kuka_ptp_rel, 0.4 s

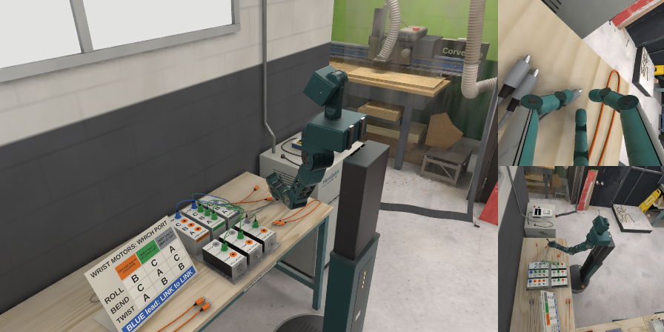R joints 31 23 65 -22 -54 144, 430 -365 32, -35 -60 -72, -93 13 35, 29, tips 0 -22 152, 20 11 152, -20 11 153. Torso joints 752. Base. Camera -559 1183 1252, 56 -67 -48, -78 -63 -2

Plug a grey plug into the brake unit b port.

PTP_REL {A1 -0.29, A2 1.07, A3 -2.09, A4 -1.35, A5 0.13, A6 1.79}
GRIP(29.4)
SET_thumb({thumb_x 0.0, thumb_y -1.0, thumb_z 1.0})
